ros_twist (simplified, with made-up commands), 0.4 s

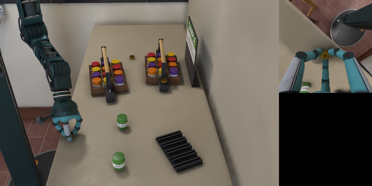R 95 -319 859, 0 0 -100, 22 98 0, 18, tips 0 -18 153, 15 8 151, -15 9 152. Base. Camera -4 -1166 1632, 34 74 -59, 91 -42 -1

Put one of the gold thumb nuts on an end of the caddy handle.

twist: {linear: {x: 0.034, y: 0.003, z: 0.108}, angular: {x: 0.00, y: 0.00, z: 0.04}}
gripper: {position: 0.024}
thumb: {thumb_x: 0.000, thumb_y: 0.000, thumb_z: 0.000}
index: {index_x: 0.000, index_y: 0.000, index_z: 0.000}
middle: {middle_x: 0.000, middle_y: 0.000, middle_z: 0.000}
cmd_vel: {linear: {x: 0.000, y: 0.000}, angular: {z: 0.000}}
